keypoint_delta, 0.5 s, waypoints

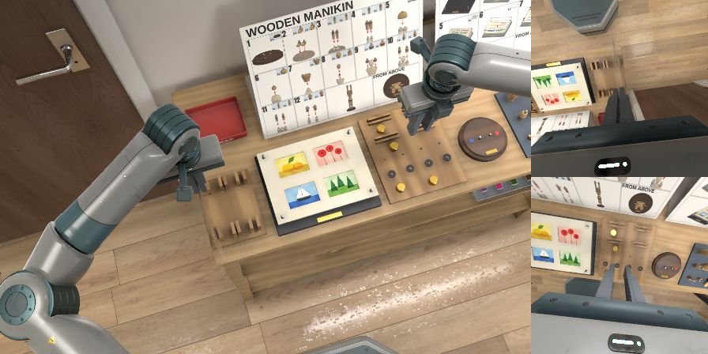R 280 1065 509, 0 100 0, 96 0 28, 22. L -186 1026 368, 0 100 1, -96 0 -28, 3. Base. Camera 1233, -5 94 35, 100 5 0

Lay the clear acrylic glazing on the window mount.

R500500500 L572450503527497550516491553 B500500500
